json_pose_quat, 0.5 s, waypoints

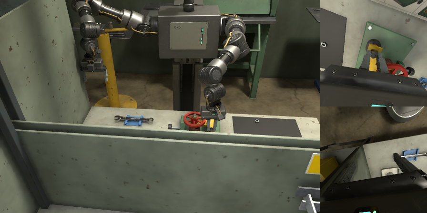R 363 -519 204, 0 0 -100, 0 100 0, 110. L 660 112 114, 0 0 -100, 5 -100 0, 18. Camera 1691 -22 1019, -80 -8 -60, -7 100 -4
{"right": {"position": [0.363, -0.519, 0.204], "rotation": [0.000, 0.000, -1.000, 0.000], "gripper": 0.110}, "left": {"position": [0.660, 0.112, 0.114], "rotation": [0.001, -1.000, -0.023, 0.001], "gripper": 0.018}}

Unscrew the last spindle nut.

{"right": {"position": [0.362, -0.520, 0.204]}, "left": {"position": [0.661, 0.112, 0.114], "rotation": [0.000, -0.817, -0.576, 0.001], "gripper": 0.000}}
